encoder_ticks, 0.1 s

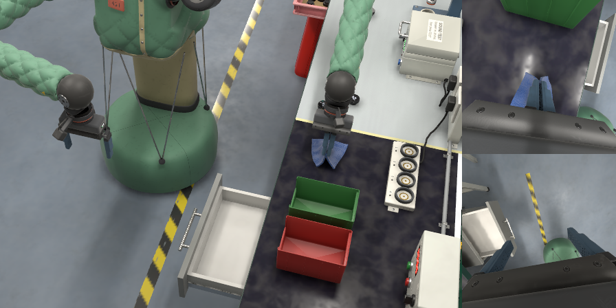R joints 100 10 -86 80 98 -97 70, 810 156 929, 0 0 -100, 0 -100 0, 110. L joints 30 118 -49 112 108 -46 -1, 524 775 806, 36 0 -93, -1 -100 0, 3. Torso joints 431. Camera 1787 811 2172, -64 -17 -75, -27 96 1
3183,2165,1071,2954,3165,943,2847,110,2385,3391,1490,3318,3276,1527,2041,3,431

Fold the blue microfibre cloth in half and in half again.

3183,2165,1071,2954,3165,943,2848,110,2384,3388,1489,3319,3268,1538,2047,5,431
